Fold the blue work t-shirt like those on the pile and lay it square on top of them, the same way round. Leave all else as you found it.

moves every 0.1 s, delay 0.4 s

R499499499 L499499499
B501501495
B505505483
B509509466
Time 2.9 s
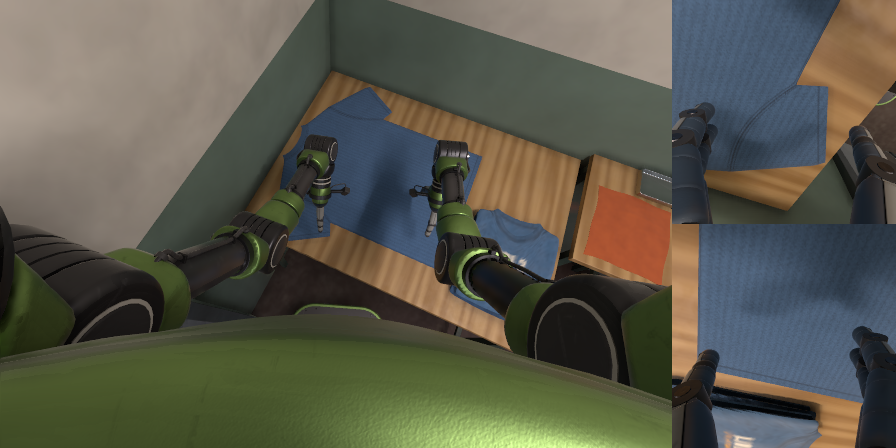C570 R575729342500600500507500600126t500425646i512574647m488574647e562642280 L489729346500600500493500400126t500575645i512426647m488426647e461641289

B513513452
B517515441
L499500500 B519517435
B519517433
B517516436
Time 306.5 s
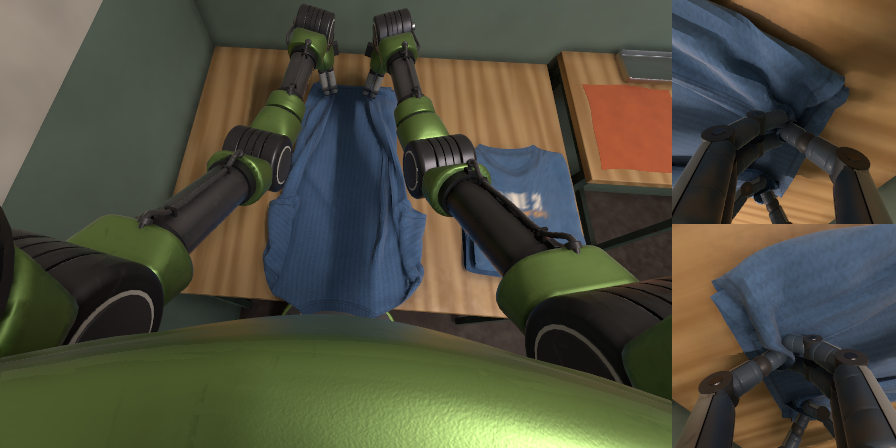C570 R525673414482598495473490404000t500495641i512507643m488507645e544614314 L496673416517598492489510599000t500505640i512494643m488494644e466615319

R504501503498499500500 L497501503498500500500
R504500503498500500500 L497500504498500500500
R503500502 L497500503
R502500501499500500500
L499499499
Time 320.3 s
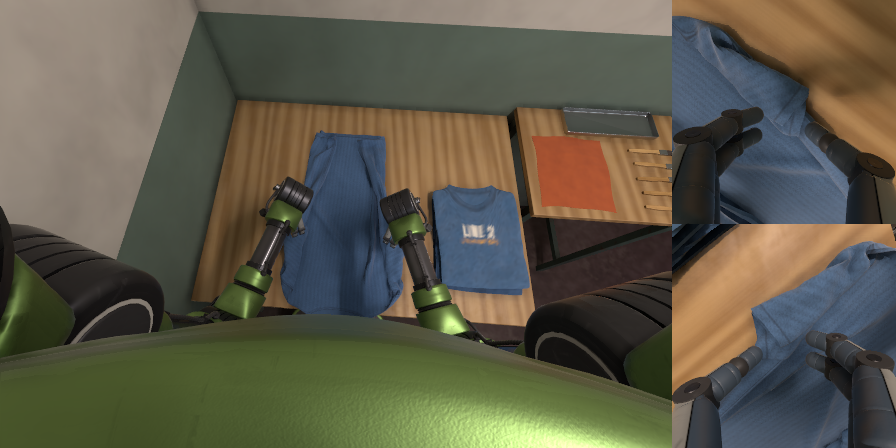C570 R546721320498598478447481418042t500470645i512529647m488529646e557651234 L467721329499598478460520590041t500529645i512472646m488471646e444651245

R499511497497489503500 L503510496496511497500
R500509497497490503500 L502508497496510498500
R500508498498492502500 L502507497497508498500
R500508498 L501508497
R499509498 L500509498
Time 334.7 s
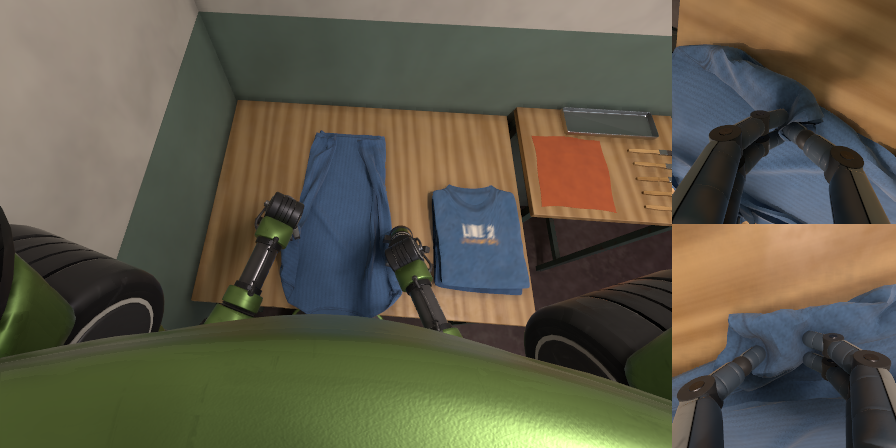C570 R545735310500600500478500402033t500475646i512525647m488525647e563648215 L467719321502598482474518595000t500507646i512496646m488496648e440650234

Rt500498503i500500501m500500501
Rt500496503i500501502m500501502
Rt500496503i500502502m500502502
hold
Rt500497502
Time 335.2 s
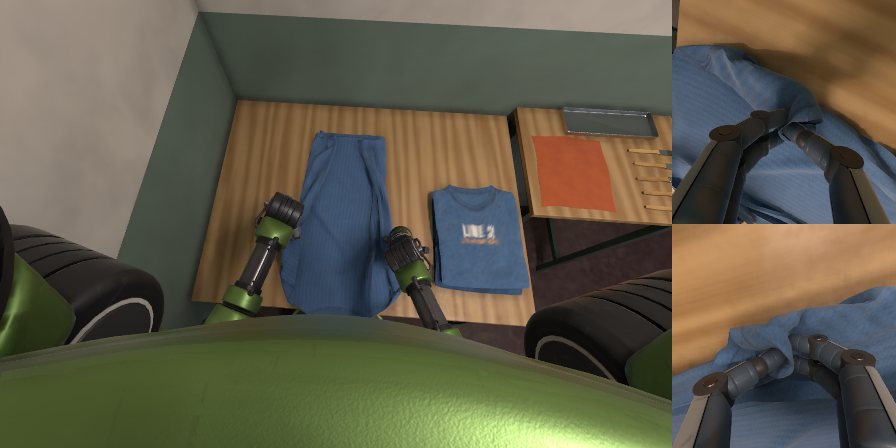C570 R545735309500600500478500402003t500491641i512511644m488511644e563648215 L467719321502598482474518595000t500507646i512496646m488496648e440650234

Rm500501501
Rt500498501i500501501
Rt500500501i500500501m500499500
R500500499t500502500i500498500
R500500498m500498499
R501500497m500499500
hold
Rt500499500i500501500
hold
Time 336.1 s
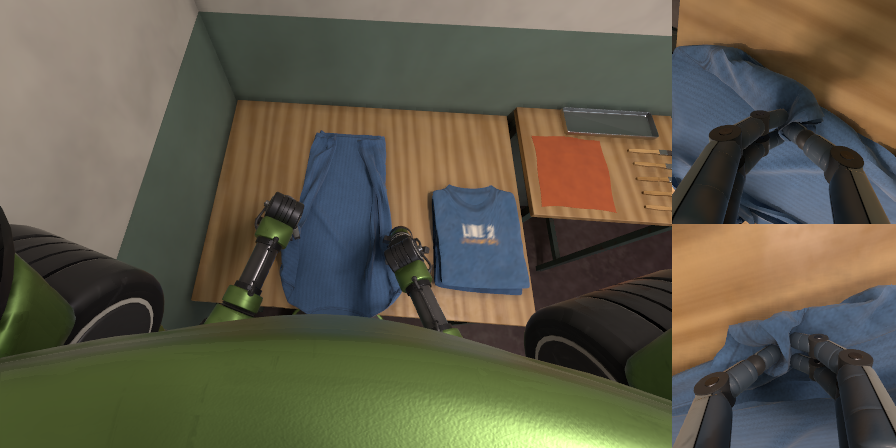C570 R545735309500600500478500402007t500488644i512512646m488512645e563648215 L467719321502598482474518595000t500507646i512496646m488496648e440650234

Rt500499501m500501501
Rt500499501
hold
Ri500500501
hold
hold
Rm500499500
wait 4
Rt500506498i500495499m500496499
Rt500514494i500489496m500489496
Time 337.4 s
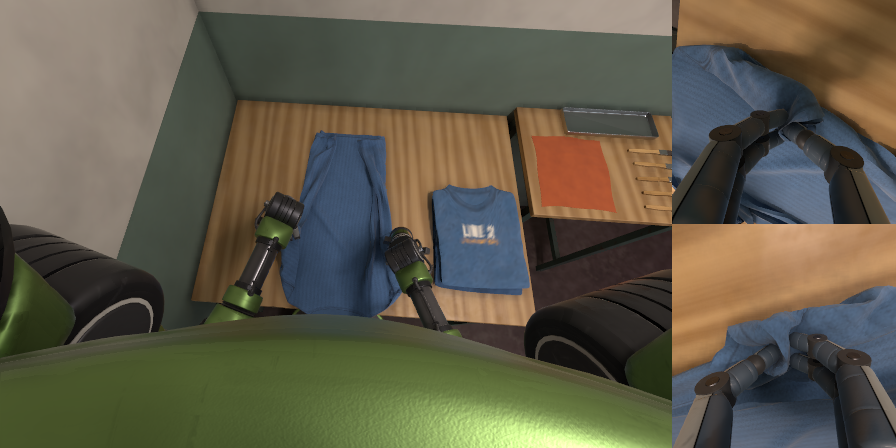C570 R545735309500600500478500402008t500487645i512512647m488512646e563647215 L467719321502598482474518595000t500507646i512496646m488496648e440650234

Rt500522488i500482492m500482492
Rt500522487i500482491m500482491
Rt500521488
R499499499
hold
hold
R500500499
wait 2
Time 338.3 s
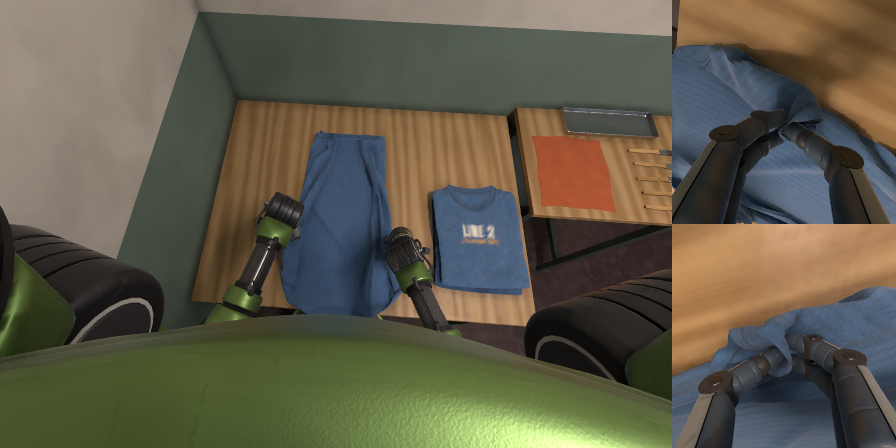C570 R545735309500600500478500402000t500493643i512508645m488508645e563647215 L467719321502598482474518595000t500507646i512496646m488496648e440650234

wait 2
R500494498499503501500 L499496498501498500500
R500489497498506501500 L499492496501497500500
R501484495497508501500 L498488494501497500500
R501483494496509501500 L497487492501496500500
R502481494495510501500 L496486492501496500500
R502480494495512501500 L496485492501495500500
R502479493495512501500 L495484492501495500500
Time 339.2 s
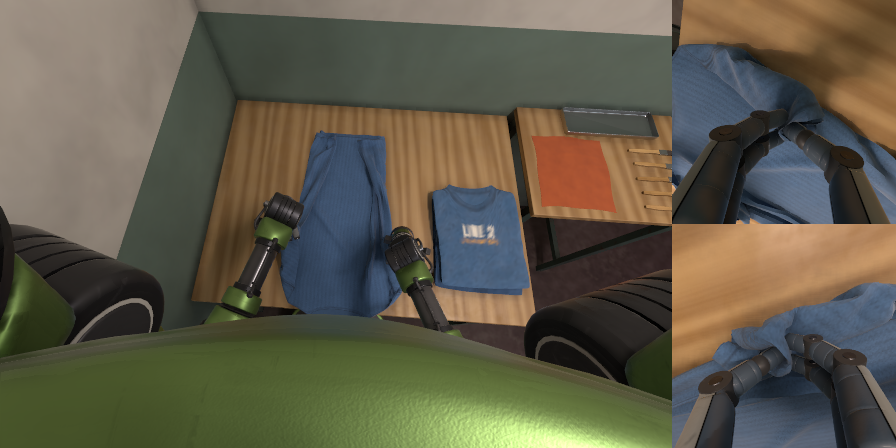C570 R545732308499600498473498404000t500493643i512508645m488508645e564647214 L466717320503599483472517594000t500507646i512496646m488496648e440650233

R503479492494513501500 L493483491501495500500
R503480491494513501500 L491483491500494501500
R504480491495514501500 L490483490500493501500
R506479490496513501500 L489482489500492500500
R508479489497511500500 L488481489499491500500
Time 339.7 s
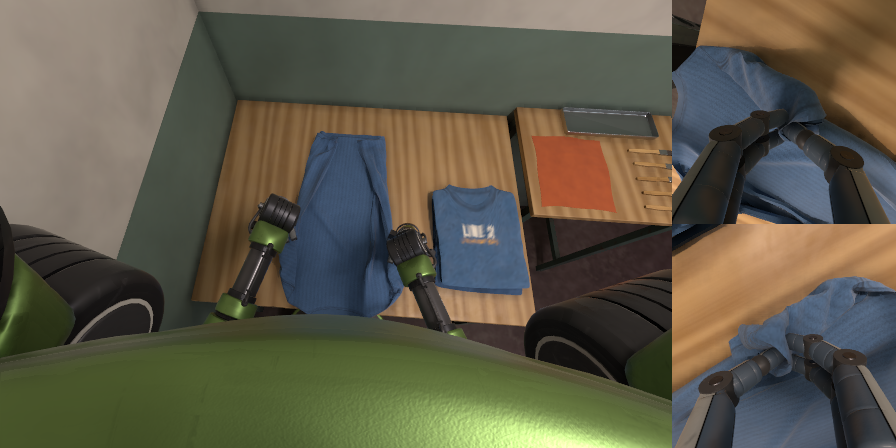C570 R546723305496599491456490411000t500493643i512508645m488508645e564647213 L464710317504599485465515592000t500507646i512496646m488496648e438649228

R511479488498511500500 L486480489498490500500
R513480487498511500500 L485481490498489501500
R515483488498511500500 L483483491498489501500
R515486489498510500500 L482487493498489500500
R515490491498510500500 L482492494498489500500
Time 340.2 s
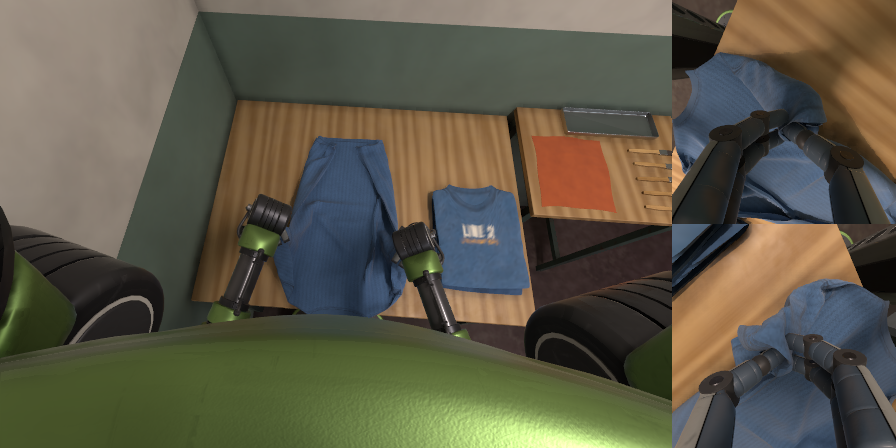C570 R549714300492599486439484422000t500493643i512508645m488508645e563646211 L459702312506599485453516587000t500507646i512496646m488496648e437648224

R514493492499511500500 L482497495499489500500
R514496493499511500500 L483499496499489501500
R513498493498511500500t500519489 L483500496499489500500
R513498494498510500500 L483501497498490500500
R513498496499510499500 L483501497498490500500
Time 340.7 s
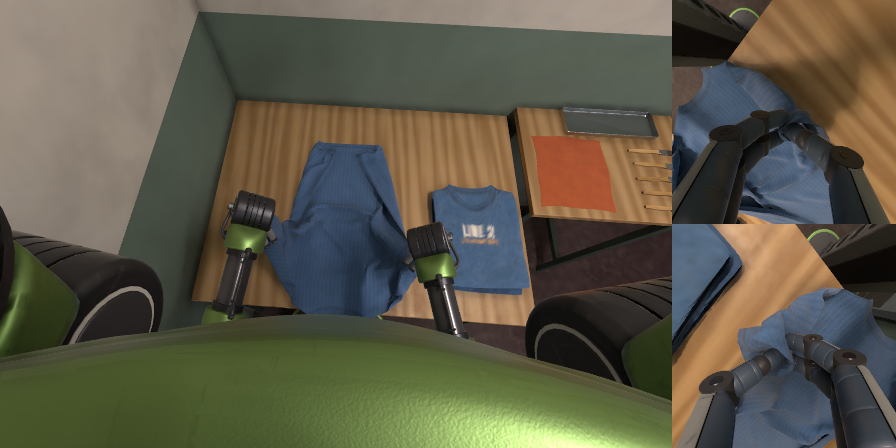C570 R556708296489598485427482434000t500493643i512508645m488508645e560645207 L451697309508598484438518577000t500507646i512496646m488496648e440647221

R512498497499509499500 L484501498499491501500
R511499497499508500500 L486501498499492501500
R510500498499507500500 L487502499499493501500
R509500498499506500500 L489502500499494500500
L493501500500496500500
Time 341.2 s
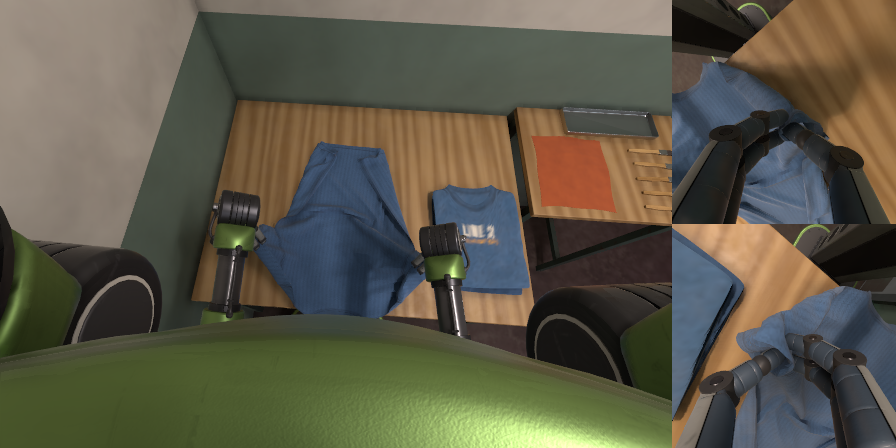C570 R562707294487598485417481447000t500494643i512508645m488508645e557645206 L443697308511598483427520565000t500507646i512496646m488496648e443647220

R503499499500502500500
hold
hold
hold
hold
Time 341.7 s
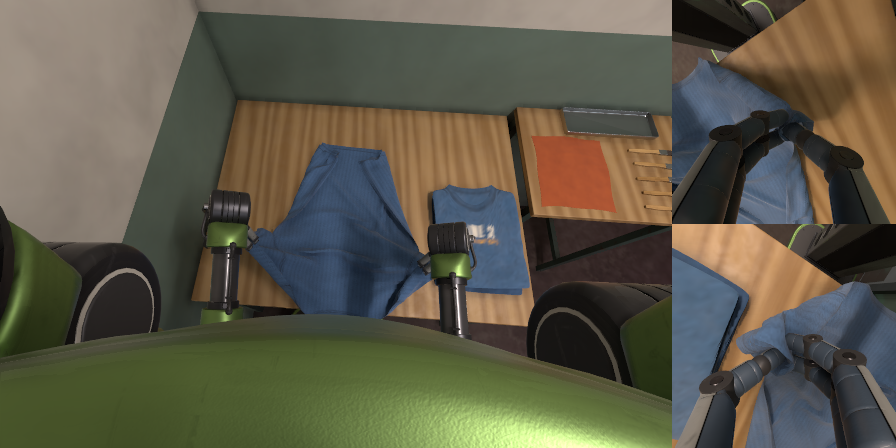C570 R565707293485598485413480454000t500494643i512508645m488508645e554645207 L439698308513598483421520559000t500507646i512496646m488496648e445647221

L500500500
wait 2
R501502499 L501500499500501500500
R502504499 L501500499500502500500
R502507499500501499500 L503500499501503500500
R503508499 L504499499501504500500
R504509499500501499500 L506499499501505500500
R505509499 L507498499500505500500
R505510499500501499500 L509498499500505500500
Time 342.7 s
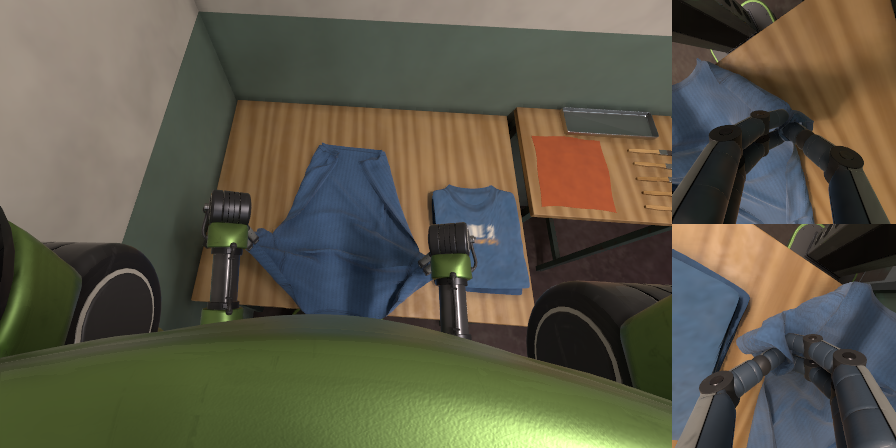C570 R566708293485598485413480454000t500494643i512508645m488508645e554645207 L440698308512598483422520560000t500507646i512496646m488496648e445647221

R505511499 L510498499501505500500
R505511499500501499500 L512498499501506500500
R505511499500501499500 L514498498501506500500
R505510499 L516498498501507500500
R504510500500501499500 L518497498501508500500
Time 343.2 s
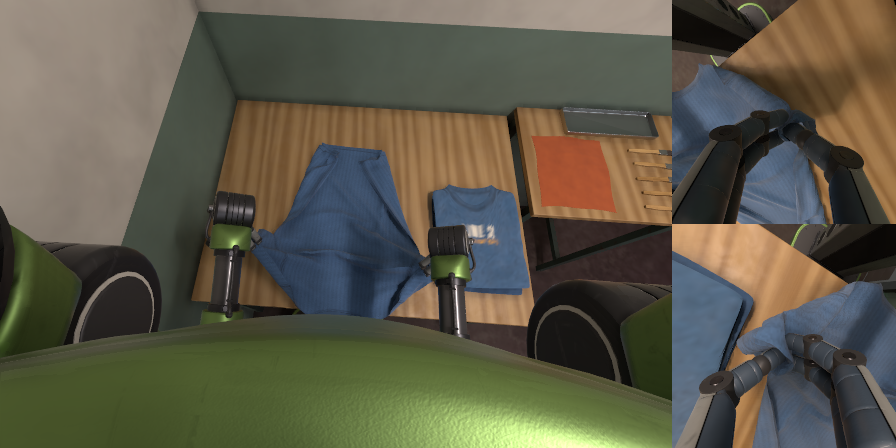C570 R568712293486598485412481456000t500494643i512508645m488508645e553645208 L443697308511598483427519566000t500507646i512496646m488496648e443647220

R504510500 L522495497501509500500
R503509500500501499500 L527493496502510500500
R503508499 L531491495502511500500
R503507499500500499500 L535491495502511500500
R502504499500500499500 L536492495501511500500
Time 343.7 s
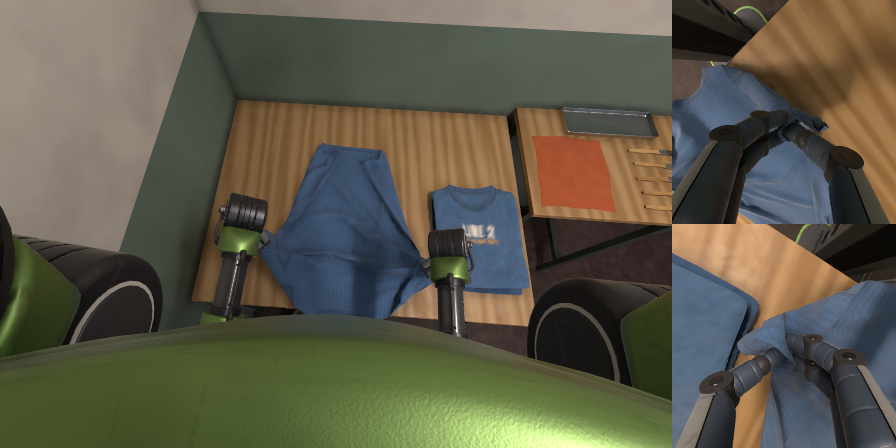C570 R570717293487598485412482457000t500494643i512508645m488508645e552646209 L450696307508598484435518574000t500507646i512496646m488496648e439646219

L537493495501512499500
L537496494501512499500
L537500494501511499500
L538505493501510499500
L540508493501510499500
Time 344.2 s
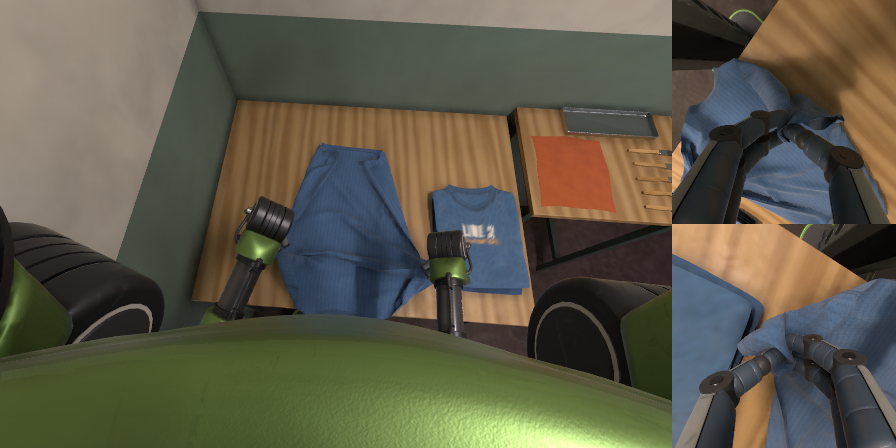C570 R571720293489598485411483457000t500494643i512508645m488507645e552646209 L465693305505599485448515584000t500507646i512496646m488496648e432647224

L541511494501511498500
L540513495501511498500
L537514495501511498500
L535514494501510498500
L533517494501509498500
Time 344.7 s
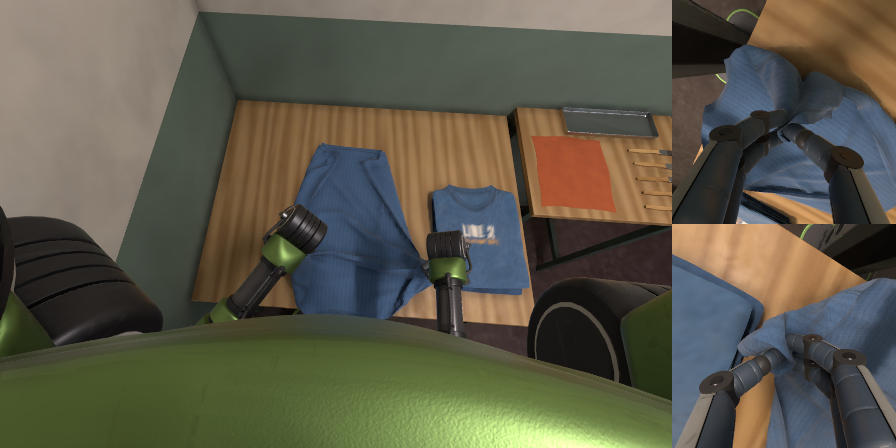C570 R571720292489598485411483458000t500494643i512508645m488507645e552646209 L482694303503599487464513592000t500507646i512496646m488496648e429649232

L531520494502508497500
L528523495502507497500
L525525495502507497500
L523527495501507497500
L520527496501507497500
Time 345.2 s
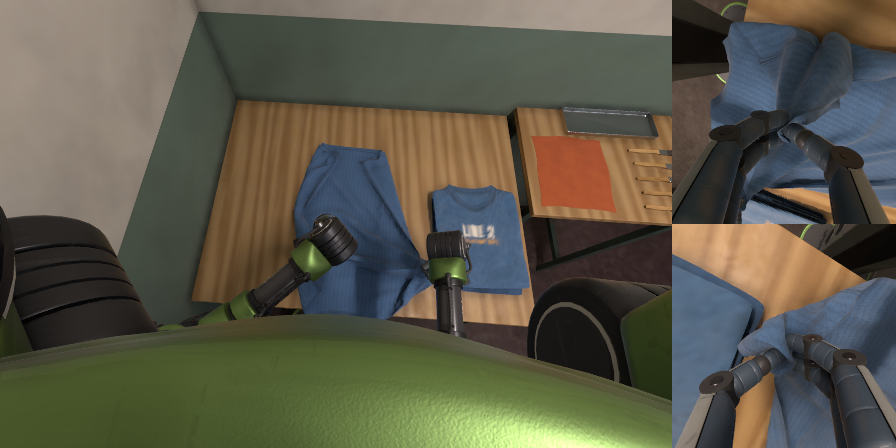C570 R571721292489598485411483458000t500494643i512508645m488507645e552646209 L499702300503599488480512597000t500507646i512496646m488496648e432650239

L516525496501506497500
L513522497502506497500
L512520497502505498500
L511519497501504498500
L510518498501503498500
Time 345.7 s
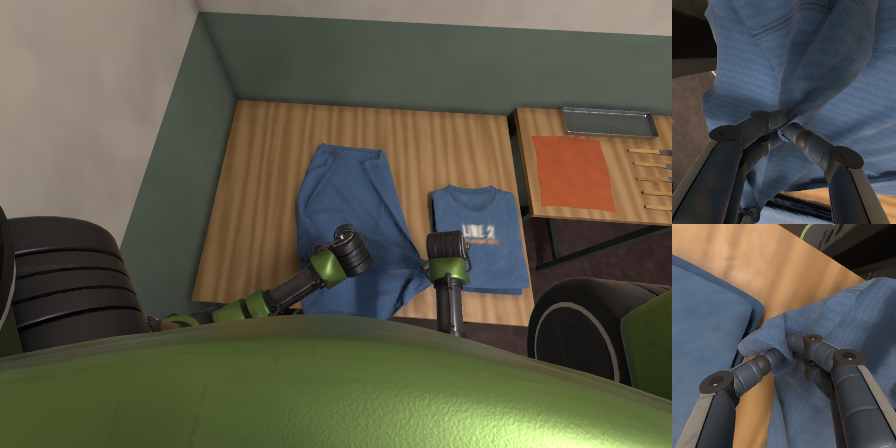C570 R571721292489598485411483458000t500494643i512508645m488507645e552646209 L510714299505599490491510599000t500507646i512496646m488496648e435651243

L508516498501503498500
L507515499501504498500
L505513499
L504513498501503498500
L503512498
